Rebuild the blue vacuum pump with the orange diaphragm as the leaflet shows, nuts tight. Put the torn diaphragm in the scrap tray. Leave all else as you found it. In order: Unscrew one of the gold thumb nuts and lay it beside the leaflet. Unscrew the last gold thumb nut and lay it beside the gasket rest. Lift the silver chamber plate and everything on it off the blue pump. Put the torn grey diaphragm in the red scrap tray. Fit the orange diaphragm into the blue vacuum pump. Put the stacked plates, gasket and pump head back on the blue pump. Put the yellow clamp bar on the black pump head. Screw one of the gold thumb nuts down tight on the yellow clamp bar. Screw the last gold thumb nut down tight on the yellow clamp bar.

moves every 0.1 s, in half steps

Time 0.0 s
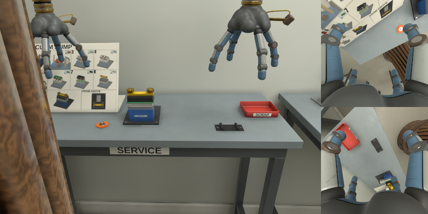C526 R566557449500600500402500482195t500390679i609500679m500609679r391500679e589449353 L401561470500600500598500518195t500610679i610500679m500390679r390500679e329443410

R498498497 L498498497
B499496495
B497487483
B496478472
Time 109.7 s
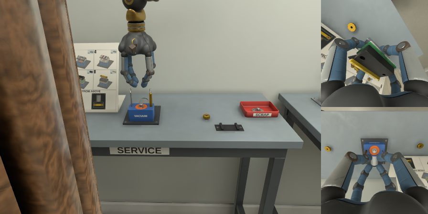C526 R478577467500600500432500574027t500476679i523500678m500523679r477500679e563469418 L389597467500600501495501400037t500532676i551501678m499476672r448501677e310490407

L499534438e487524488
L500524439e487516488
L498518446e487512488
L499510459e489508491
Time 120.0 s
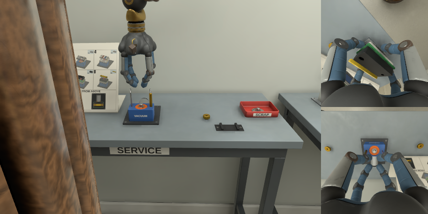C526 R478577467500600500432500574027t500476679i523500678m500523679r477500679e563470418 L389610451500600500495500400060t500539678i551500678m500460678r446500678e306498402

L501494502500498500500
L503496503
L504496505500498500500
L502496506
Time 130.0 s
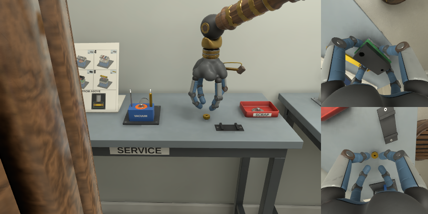C526 R542600467500600500407500462043t500469679i531500679m500532679r469500679e593483387 L389611448500600500497500400046t500532677i557500678m500466678r446500678e305498402

Lt500501500i499500500m500501500r500501500
L500500497i501500500m500499500r499500500
Lt500502500i501500500m500498500r499500500
Lt500502500i502500500m500498500r498500500
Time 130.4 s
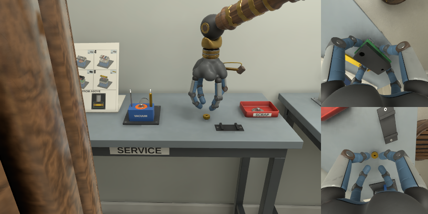C526 R542600467500600500407500462043t500469679i531500679m500532679r469500679e593483387 L389611448500600500497500400050t500534678i558500679m500465678r444500679e305499402

Lt500502500i503500500m500497500r498500500
Lt500513500i509500500m500486500r491500500
Lt500521501i514500500m500474500r486500500
Lt500522501i514500500r486500500
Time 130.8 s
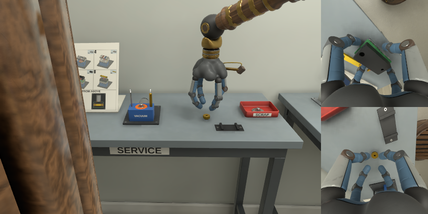C526 R542600467500600500407500462043t500469679i531500679m500532679r469500679e593483387 L389611448500600500497500400077t500548678i567500679m500451678r436500679e305499402

Li508500500m500487500r492500500
Li502500500r498500500
Lt500502500i498500500r502500500
Li497500500r504500500
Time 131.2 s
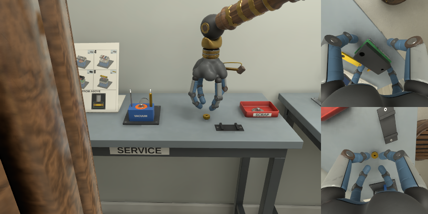C526 R542600467500600500407500462043t500469679i531500679m500532679r469500679e593483387 L389611448500600500497500400103t500561679i573500679m500438678r430500679e305499402

Li496500500r504500500
Li495500500r505500500
Li495500500r505500500
Li495500500r505500500
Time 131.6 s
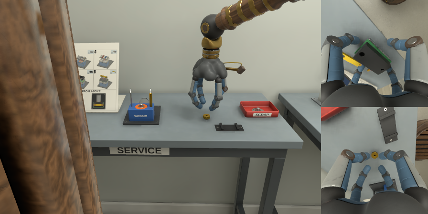C526 R542600467500600500407500462043t500469679i531500679m500532679r469500679e593483387 L389611448500600500497500400103t500561679i568500679m500438678r435500679e305499402

Li495500500
Li495500500
Li496500500
hold
hold
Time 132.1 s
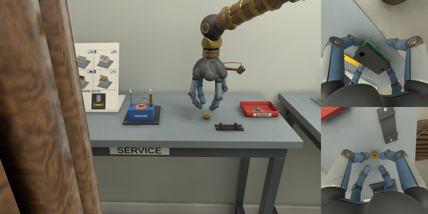C526 R542600467500600500407500462043t500469679i531500679m500532679r469500679e593483387 L389611448500600500497500400103t500561679i562500679m500438678r437500679e305499402

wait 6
L499502498
L499506498
L497510497t500495500i495500500m500505500r505500500
L497510497t500489500i489500500m500511500r511500500
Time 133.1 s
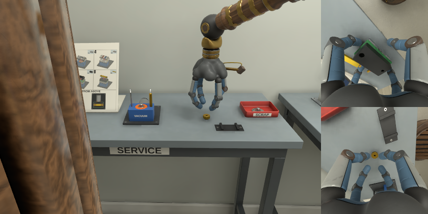C526 R542600467500600500407500462043t500469679i531500679m500532679r469500679e593483387 L389612448500600500497500400101t500560679i561500679m500439678r438500679e305500402

L499508498t500488500i488500500m500511500r512500500
Lt500488500i493500500m500511500r512500500
Lt500488500i502500500m500511500r499500500
Lt500488500m500511501
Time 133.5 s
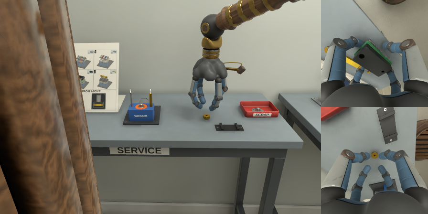C526 R542600467500600500407500462043t500469679i531500679m500532679r469500679e593483387 L389613448500600500497500400075t500546679i556500679m500452678r444500679e306500402

Lt500489500m500511501
Lt500495500m500510500
Lt500500499m500506500r500499500
Lt500499500i499500500m500501500r502500500
Lt500491496i487500497m500511495r513500497
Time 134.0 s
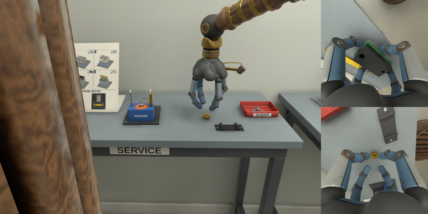C526 R542600467500600500407500462043t500469679i531500679m500532679r469500679e593483387 L390613448500600500497500400054t500537679i557500679m500463679r442501679e306500402

Lt500483493i476500493m500521490r524499493
Lt500479490i470500490m500529485r531500490
Li472500491m500528486
Lr529500491
hold
Lt500481491
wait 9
L497498497i472501491m499527486r529501491
L497490497
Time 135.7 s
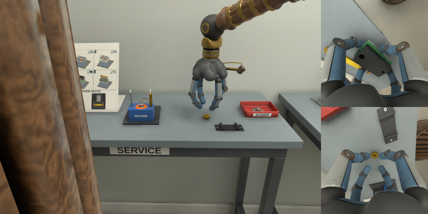C526 R542600467500600500407500462043t500469679i531500679m500532679r469500679e593483387 L389613448500600500497500400050t500534678i554500678m500464678r445500678e306500402

L499480498e500486503
L499472498e501482504
L499474496e500484503
L497478497
